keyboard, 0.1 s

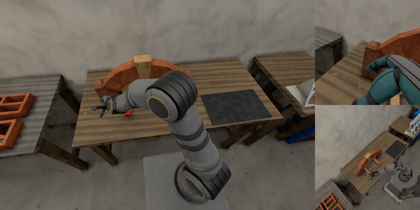R -286 597 399, -57 82 -8, -14 0 99, 80, tips 13 -7 104, 18 85 105, 4 86 105. Base. Head -8 55. Camera 772, 0 82 57, 100 0 0

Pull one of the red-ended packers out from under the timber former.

B 0 -27 0.0
